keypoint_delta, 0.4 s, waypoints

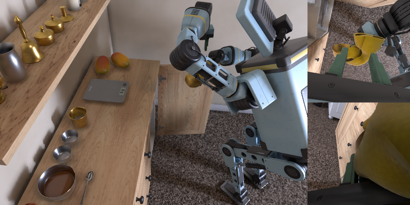R 251 881 1036, -54 35 -77, -72 -66 20, 4. L 242 695 1096, 8 100 2, 100 -8 1, 42. Camera 1687, 0 71 71, 100 0 0

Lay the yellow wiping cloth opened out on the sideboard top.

R500500500497497501503503499 L435543481583446540600496520
